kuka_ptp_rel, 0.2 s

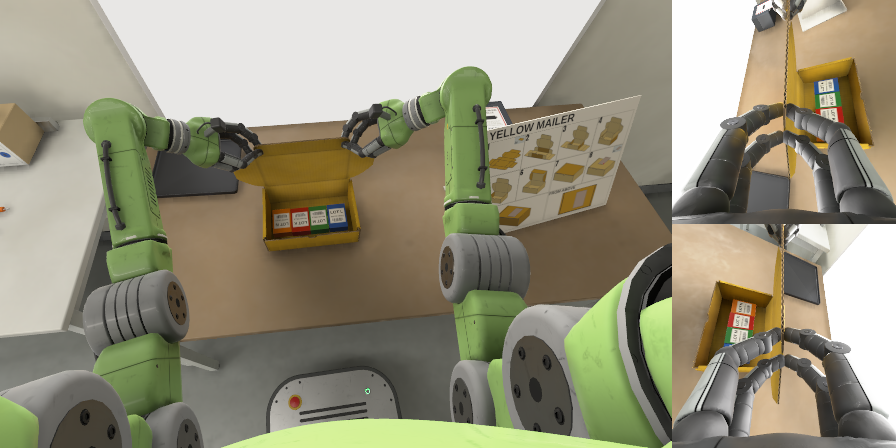R joints 11 -3 77 31 85 -113 23, 610 -111 993, 28 71 -65, 92 0 40, 0, tips 18 -7 145, 18 5 144, -18 5 146, -18 -5 146. L joints 11 -3 76 33 85 -112 25, 612 107 993, 29 -70 -65, -92 -1 -39, 0, tips 18 6 146, 18 -5 146, -18 -5 145, -18 4 146. Torso joints 705. Base. Camera 100 -9 1535, 49 -7 -87, -13 -99 0

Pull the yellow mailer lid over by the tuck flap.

R: SET_thumb({thumb_x 0.1, thumb_y -12.0, thumb_z 5.7})
R: SET_index({index_x -1.5, index_y 19.7, index_z 11.8})
R: SET_middle({middle_x 0.0, middle_y 20.2, middle_z 11.6})
R: SET_ring({ring_x 0.0, ring_y -20.4, ring_z 11.8})
L: SET_thumb({thumb_x 0.8, thumb_y -1.0, thumb_z -0.3})
